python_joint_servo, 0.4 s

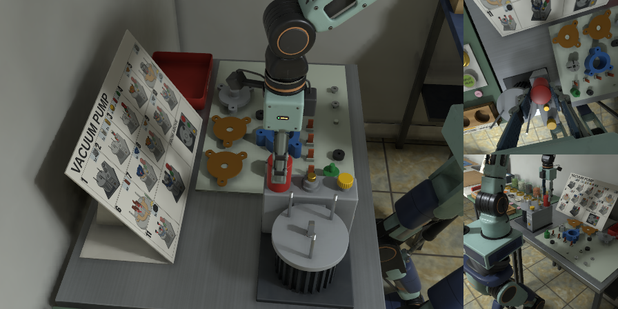R joints -12 19 -9 107 4 54 12, 478 36 199, 0 0 -100, -19 -98 0, 44. Torso joints 352. Base. Camera 602 641 873, -4 -68 -73, -100 9 -2
arm.servo_j([-0.204, 0.326, -0.152, 1.875, 0.065, 0.946, 0.210])
arm.gripper.move(0.044)
torso.move(0.352)
base.move(0.000, 0.000, 0.000)

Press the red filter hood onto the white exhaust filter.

arm.servo_j([-0.205, 0.325, -0.152, 1.876, 0.064, 0.946, 0.211])
arm.gripper.move(0.059)
